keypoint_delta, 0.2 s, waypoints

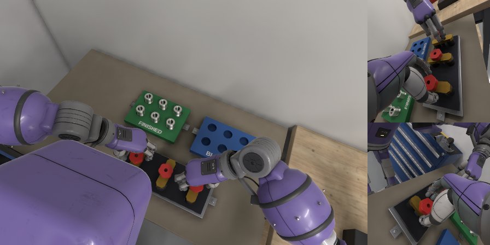R 77 607 142, -1 100 0, -100 -1 0, 51, tips 15 14 124, 24 80 126, 6 80 126, -10 40 66. L -97 609 221, -1 100 0, -99 -1 -13, 51, tips 15 -14 125, 23 -80 125, 6 -80 125, -10 -40 66. Camera 709, 6 87 48, 100 -7 0

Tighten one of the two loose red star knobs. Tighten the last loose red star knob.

R499500502500499526502501470t500500500i500500500m500500500r500500500 L501499500505500474496500530t500500500i500499500m500499500r500500499
